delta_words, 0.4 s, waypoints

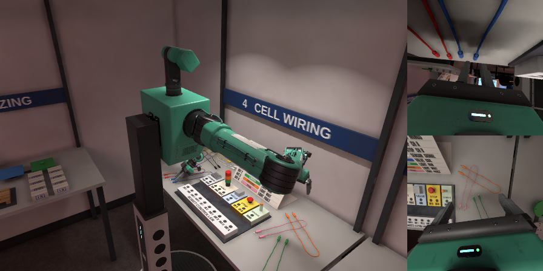R 428 751 1061, 24 94 25, 72 0 -69, 110. L -190 1048 1595, -72 64 -27, 35 0 -94, 27. Base. Camera 1089, 0 42 91, 100 1 0

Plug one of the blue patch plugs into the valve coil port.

R right 0 L left 12 down 23 near 4 tipaway 0 B500500500
